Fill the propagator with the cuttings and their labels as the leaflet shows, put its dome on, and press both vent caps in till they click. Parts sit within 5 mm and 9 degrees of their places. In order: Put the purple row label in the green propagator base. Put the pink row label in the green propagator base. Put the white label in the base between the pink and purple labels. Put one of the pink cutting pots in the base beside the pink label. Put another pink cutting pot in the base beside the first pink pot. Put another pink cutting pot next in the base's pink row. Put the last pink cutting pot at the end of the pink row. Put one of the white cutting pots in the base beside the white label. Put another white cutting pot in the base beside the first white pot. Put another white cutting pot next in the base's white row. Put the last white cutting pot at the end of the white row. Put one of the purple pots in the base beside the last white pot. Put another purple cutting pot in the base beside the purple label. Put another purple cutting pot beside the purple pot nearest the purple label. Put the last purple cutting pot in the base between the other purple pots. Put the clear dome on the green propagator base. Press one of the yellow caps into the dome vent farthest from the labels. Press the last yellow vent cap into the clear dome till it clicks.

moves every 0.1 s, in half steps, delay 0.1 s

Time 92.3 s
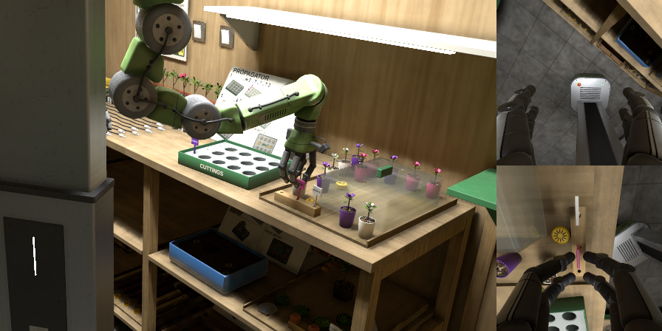C520 R541642612494600505427499431009t518488647i518513647m482512647r482487647e474595583 L383628657503600499599497485126t518574647i518426647m482426647r482574647e355593593

Rt500505500i500495500m500494500r500505500
Rt500505500i500495500m500495500r500505500
Rt500502499i500498499m500498499r500501499
Rt500508496i500489495m500490495r500509495
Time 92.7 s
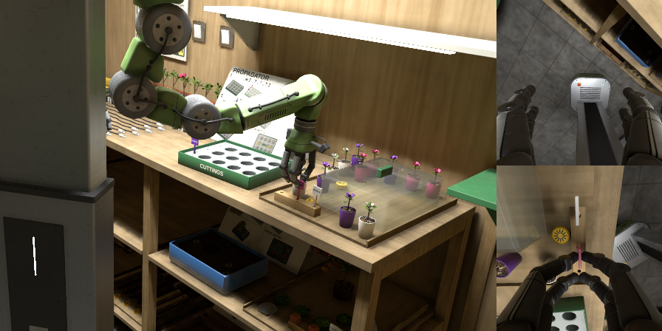C520 R541642612494600505427499431001t518493648i518510647m482506647r482492647e474595583 L383628657503600499599497485126t518574647i518426647m482426647r482574647e355593593

Rt500514492i500480489m500481489r500518490
Rt500517490i500475486m500476486r500523487
hold
R498492498t500516492m500478487
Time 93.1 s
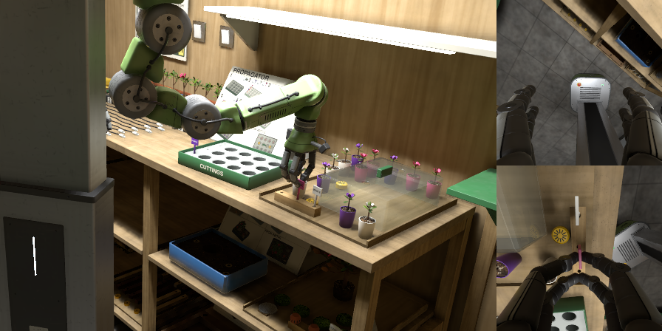C520 R541642612494600505427499431000t518495646i518509646m482504646r482494645e474595583 L383628657503600499599497485126t518574647i518426647m482426647r482574647e355593593

R500480498
R500466496
R500454496
R492450508
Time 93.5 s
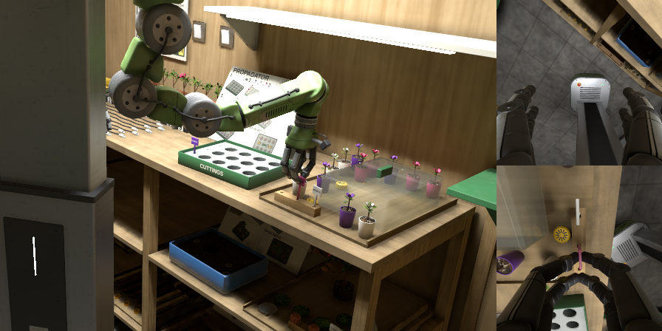C520 R541639612494600505427499431000t518495646i518509646m482504646r482494645e474593583 L383628657503600499599497485126t518574647i518426647m482426647r482574647e355593593

R478454530
R462470550
R449486561500498500500
R443496565498498498500
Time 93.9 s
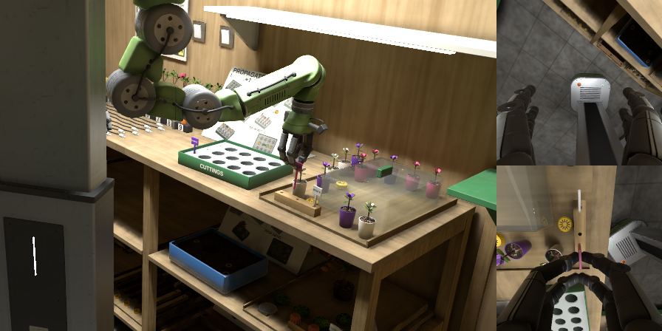C520 R537630617495600505427499431000t518495646i518509646m482504646r482494645e473589584 L383628657503600499599497485126t518574647i518426647m482426647r482574647e355593593

R443498565
R445500567500498500500
R447498569500498500500
R449498569500498500500
